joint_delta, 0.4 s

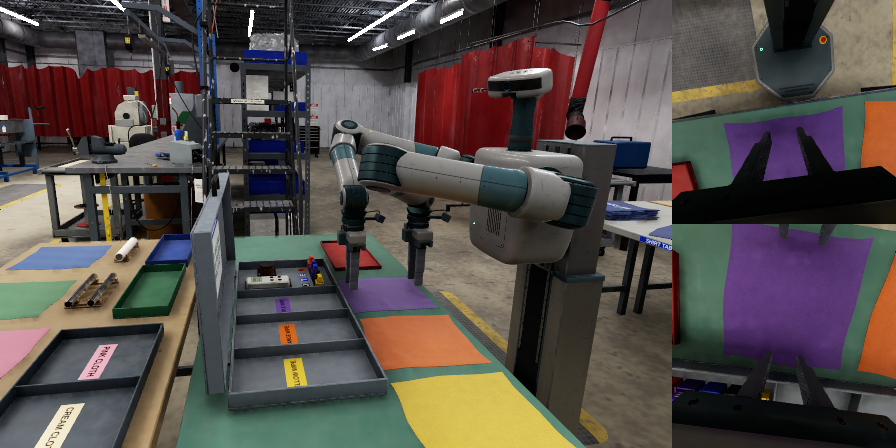R joints 108 26 -122 120 -87 62 -91, 495 -104 44, 0 0 -100, 0 100 0, 43. L joints 101 -8 -106 127 -91 70 -46, 293 -105 46, -1 0 -100, -1 100 0, 47. Torso joints 658. Base. Camera 777 1123 537, -18 -95 -24, -98 18 2

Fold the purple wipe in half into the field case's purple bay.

R474497488495466487512500 L478490465499455488518497 B500500500
